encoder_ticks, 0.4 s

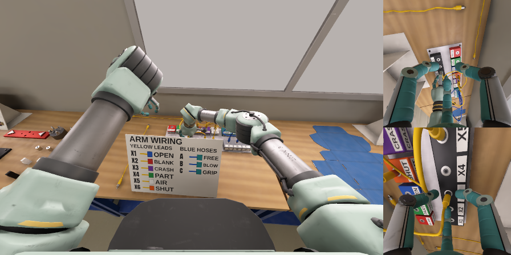R joints 76 1 -101 55 -124 76 76, 616 23 65, 18 7 -98, -77 63 -10, 38, tips 0 -27 147, 23 14 147, -23 14 146. L joints 107 -18 126 65 50 84 -46, 655 221 251, 14 -17 -98, 94 33 8, 38, tips 0 27 146, 24 -13 147, -24 -13 147. Torso joints 498. Base. Head 0 46. Camera 109 1 685, 69 0 -72, 0 -100 0
2918,2063,903,2674,641,2914,2913,38,0,-27,147,23,14,147,-23,14,146,3268,1838,3484,2786,2617,3004,1522,38,0,27,146,24,-13,147,-24,-13,147,498,0,0,2048,2049,2570

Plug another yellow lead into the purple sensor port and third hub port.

2922,2065,903,2678,643,2918,2911,38,0,-27,147,23,13,147,-23,14,147,3268,1839,3484,2785,2617,3004,1522,38,0,27,146,24,-14,146,-24,-13,147,498,0,0,2048,2049,2570
